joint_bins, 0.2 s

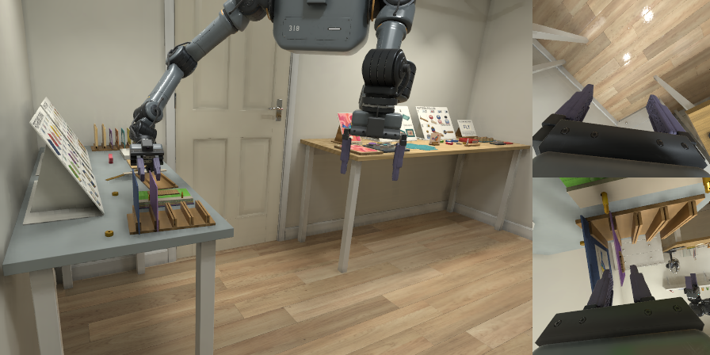R joints 5 53 -39 72 -12 29 35, 491 -364 115, 67 60 -43, -67 74 -1, 32. L joints 26 -4 8 80 -27 -107 20, 565 234 227, 0 0 -100, 0 100 0, 94. Torso joints 698. Base. Camera 1318 238 397, -92 -28 -27, -31 95 6

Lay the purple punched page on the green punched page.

128 128 128 128 128 128 128 0 128 128 128 128 128 128 128 255 128 128 128 128
